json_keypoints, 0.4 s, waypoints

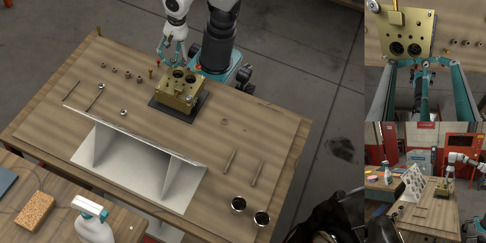R 558 50 126, 0 0 -100, -34 -94 0, 6, tips 0 -11 198, 9 5 199, -7 3 198. Base. Camera 1451 535 1250, -51 -24 -83, -51 86 7
{"arm": {"points": [557.7, 50.1, 245.7, 562.5, 62.4, 125.7, 553.6, 37.6, 125.7], "thumb": [0.0, -11.0, 197.9], "index": [9.0, 5.0, 198.6], "middle": [-6.9, 2.9, 197.7]}, "base": [0.0, 0.0, 0.000]}

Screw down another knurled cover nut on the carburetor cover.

{"arm": {"points": [557.5, 49.6, 245.8, 566.3, 73.1, 125.8, 549.3, 25.8, 125.8], "thumb": [0.0, -21.9, 198.8], "index": [18.4, 10.3, 198.7], "middle": [-18.2, 9.7, 198.7]}, "base": [0.0, -0.2, 0.000]}
